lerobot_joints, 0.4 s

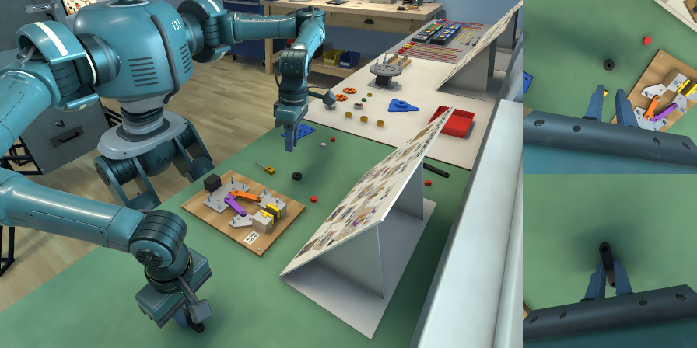R joints 81 51 -97 81 -94 76 28, 516 -327 832, 0 0 -100, 5 -100 0, 15. L joints 92 36 -95 105 -89 86 83, 438 120 937, 0 0 -100, 23 -97 0, 20. Torso joints 378. Base. Camera 796 -446 1352, -50 61 -61, 79 62 -2
{"right_j1.pos": 80.8, "right_j2.pos": 51.1, "right_j3.pos": -96.7, "right_j4.pos": 81.0, "right_j5.pos": -93.7, "right_j6.pos": 75.6, "right_j7.pos": 28.1, "right_grip.pos": 13, "left_j1.pos": 92.5, "left_j2.pos": 35.6, "left_j3.pos": -94.6, "left_j4.pos": 105.0, "left_j5.pos": -88.7, "left_j6.pos": 86.4, "left_j7.pos": 82.8, "left_grip.pos": 18, "t1.pos": 377.9, "forward.pos": 0.0, "left.pos": 0.0, "turn_left.pos": 0.0}

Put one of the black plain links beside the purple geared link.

{"right_j1.pos": 84.1, "right_j2.pos": 52.2, "right_j3.pos": -95.3, "right_j4.pos": 85.1, "right_j5.pos": -92.8, "right_j6.pos": 79.8, "right_j7.pos": 31.2, "right_grip.pos": 0, "left_j1.pos": 92.5, "left_j2.pos": 35.7, "left_j3.pos": -94.6, "left_j4.pos": 105.1, "left_j5.pos": -88.7, "left_j6.pos": 86.4, "left_j7.pos": 82.8, "left_grip.pos": 18, "t1.pos": 377.9, "forward.pos": 0.0, "left.pos": 0.0, "turn_left.pos": 0.0}
